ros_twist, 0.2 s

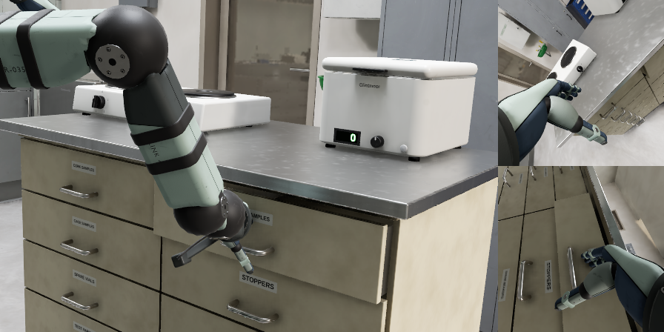R 510 -415 45, 62 0 -79, 55 71 43, 81, tips 12 -11 103, 17 89 104, 3 89 105, -11 89 102. L 460 34 338, 0 0 -100, -100 0 0, 81, tips 13 10 103, 18 -89 104, 3 -89 105, -11 -90 102. Camera -292 -1030 388, 78 59 -20, 61 -79 5

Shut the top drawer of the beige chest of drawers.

right_twist: {linear: {x: 0.075, y: 0.000, z: -0.004}, angular: {x: 0.00, y: -0.05, z: 0.00}}
right_gripper: {position: 0.081}
right_thumb: {thumb_x: 0.000, thumb_y: 0.000, thumb_z: 0.000}
right_index: {index_x: 0.000, index_y: 0.000, index_z: 0.000}
right_middle: {middle_x: 0.000, middle_y: 0.000, middle_z: 0.000}
right_ring: {ring_x: -0.005, ring_y: 0.004, ring_z: 0.001}
left_twist: {linear: {x: 0.000, y: 0.001, z: 0.000}, angular: {x: 0.00, y: 0.00, z: 0.00}}
left_gripper: {position: 0.081}
left_thumb: {thumb_x: 0.000, thumb_y: 0.000, thumb_z: 0.000}
left_index: {index_x: 0.000, index_y: 0.000, index_z: 0.000}
left_middle: {middle_x: 0.000, middle_y: 0.000, middle_z: 0.000}
left_ring: {ring_x: 0.000, ring_y: 0.000, ring_z: 0.000}
